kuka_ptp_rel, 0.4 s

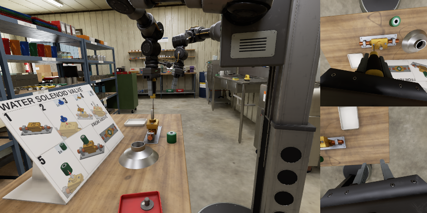R joints 101 53 -114 139 -68 -19 150, 404 -296 203, 23 9 -97, 37 -93 0, 38. L joints 102 -4 -109 100 -69 7 10, 442 -18 210, 1 1 -100, 8 100 1, 29. Torso joints 803. Camera 138 759 336, 31 -92 -23, -95 -32 -3

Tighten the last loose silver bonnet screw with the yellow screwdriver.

R: PTP_REL {A1 -0.07, A2 -0.04, A3 0.00, A4 -0.13, A5 0.04, A6 0.00, A7 -0.10}
L: PTP_REL {A1 -0.91, A2 0.05, A3 0.85, A4 -1.01, A5 -1.52, A6 0.48, A7 48.98}
L: GRIP(0.2)
